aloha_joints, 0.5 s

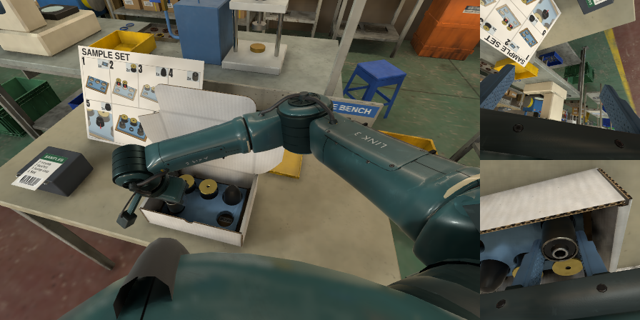R joints 75 1 -98 84 -120 89 -62, 439 49 56, 25 -15 -96, 52 86 0, 40. L joints 119 46 -89 94 -103 93 -119, 562 263 456, 60 18 -78, -27 96 1, 110. Torso joints 439. Base. Head -17 49. Camera 104 -23 544, 63 -20 -75, -30 -96 0
[2.079, 0.796, -1.548, 1.634, -1.801, 1.624, -2.083, 1.00, 1.300, 0.011, -1.711, 1.471, -2.088, 1.549, -1.073, 0.37, 0.439, 0.000, 0.000, 0.000, -0.301, 0.849]

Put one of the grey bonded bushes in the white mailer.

[2.078, 0.794, -1.548, 1.632, -1.802, 1.623, -2.084, 1.00, 1.290, 0.008, -1.720, 1.459, -2.097, 1.535, -1.075, 0.27, 0.439, 0.000, 0.000, 0.000, -0.301, 0.849]
